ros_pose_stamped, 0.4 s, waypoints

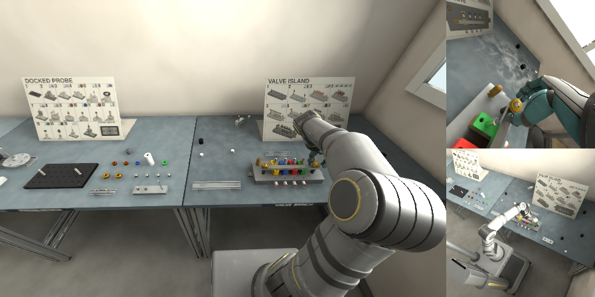R 414 -213 82, 0 -1 -100, -10 -100 1, 35, tips 12 15 105, 18 62 105, 4 63 105. Base. Camera 22 156 551, 72 -2 -69, -3 -100 0
pose: {position: {x: 0.4139, y: -0.2130, z: 0.0822}, orientation: {x: 0.999, y: -0.048, z: -0.001, w: 0.003}}
gripper: {position: 0.0347}
thumb: {thumb_x: 0.0124, thumb_y: 0.0154, thumb_z: 0.1045}
index: {index_x: 0.0178, index_y: 0.0623, index_z: 0.1050}
middle: {middle_x: 0.0038, middle_y: 0.0630, middle_z: 0.1049}
base: {forward: 0.0000, left: 0.0000, turn_left: 0.000}

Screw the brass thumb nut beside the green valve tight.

pose: {position: {x: 0.4132, y: -0.2127, z: 0.0816}, orientation: {x: 0.949, y: 0.316, z: -0.001, w: -0.001}}
gripper: {position: 0.0351}
thumb: {thumb_x: 0.0122, thumb_y: 0.0148, thumb_z: 0.1041}
index: {index_x: 0.0182, index_y: 0.0625, index_z: 0.1050}
middle: {middle_x: 0.0038, middle_y: 0.0622, middle_z: 0.1049}
